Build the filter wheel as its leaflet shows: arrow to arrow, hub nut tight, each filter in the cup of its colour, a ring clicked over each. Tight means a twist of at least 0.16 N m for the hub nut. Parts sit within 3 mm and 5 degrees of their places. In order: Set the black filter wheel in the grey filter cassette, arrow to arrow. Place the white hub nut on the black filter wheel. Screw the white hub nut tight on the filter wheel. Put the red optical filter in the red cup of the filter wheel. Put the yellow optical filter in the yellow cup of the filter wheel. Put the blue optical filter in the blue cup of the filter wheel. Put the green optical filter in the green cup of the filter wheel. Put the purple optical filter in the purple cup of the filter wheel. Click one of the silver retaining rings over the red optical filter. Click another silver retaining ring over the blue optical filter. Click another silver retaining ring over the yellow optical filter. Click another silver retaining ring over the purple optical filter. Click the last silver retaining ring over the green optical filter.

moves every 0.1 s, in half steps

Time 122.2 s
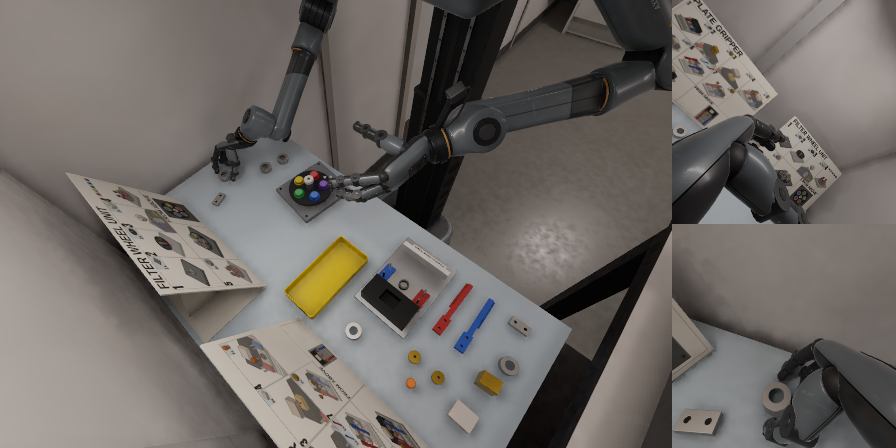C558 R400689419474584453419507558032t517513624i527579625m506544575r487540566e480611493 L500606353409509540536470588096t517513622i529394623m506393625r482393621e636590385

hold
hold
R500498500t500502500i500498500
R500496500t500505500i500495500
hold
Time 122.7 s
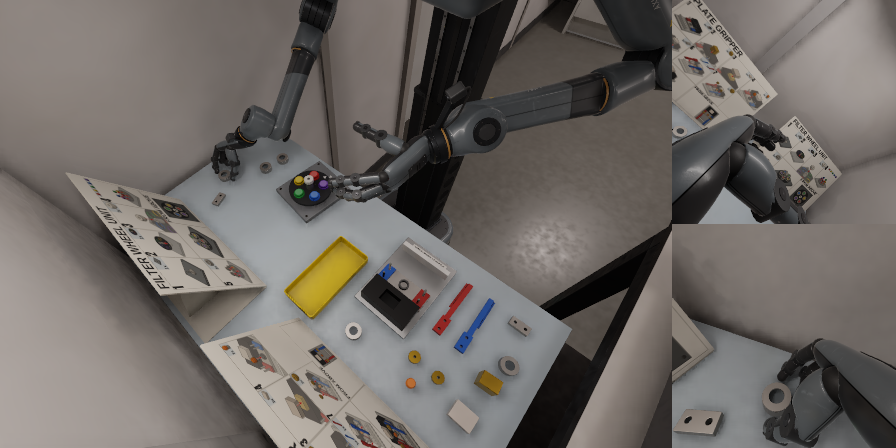C558 R400689419474584453419508558030t517514624i526578625m506544575r487540566e480611494 L500606352409509540536470588096t517513622i529394623m506393625r482393621e636590385

R500498500t500505500i500495500
Rt500504500i500495500
Rt500504500i500495500
Rt500504500i500495500
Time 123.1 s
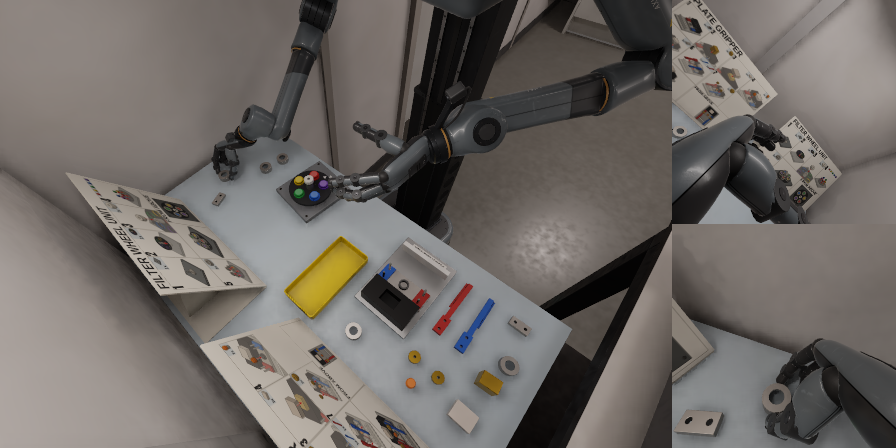C558 R400688419474584453419508558022t517520624i526572625m506544575r487540566e480611494 L500606352409509540536470588096t517513622i529394623m506393625r482393621e636590385

Rt500504500i500498500
Rt500505499i500494499
Rt501511498i499488497m500500497r500500497
Rt501516496i498483495
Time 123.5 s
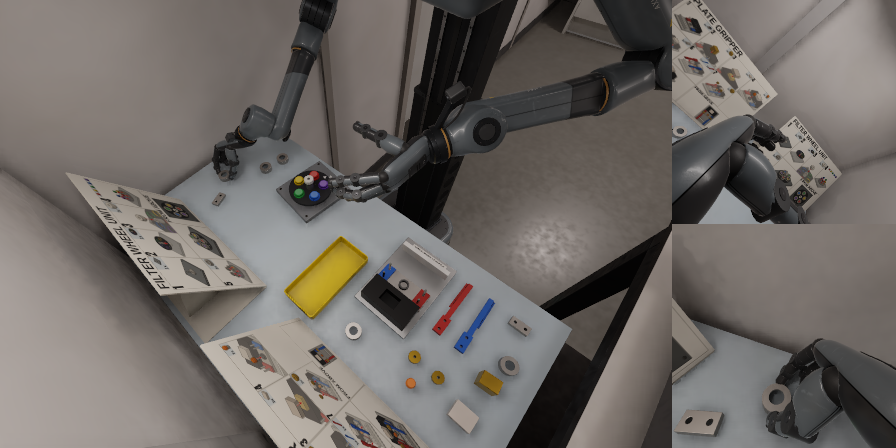C558 R400688419474584453419508558019t517521623i526570625m506544574r487540566e480611494 L500606353409509540536470588096t517513622i529394623m506393625r482393621e636590385

Rm500500497r500500497
R500496500t502517496i499483495m500500497r500500497
R503482501m500500497r500500497
R510464499m500500497
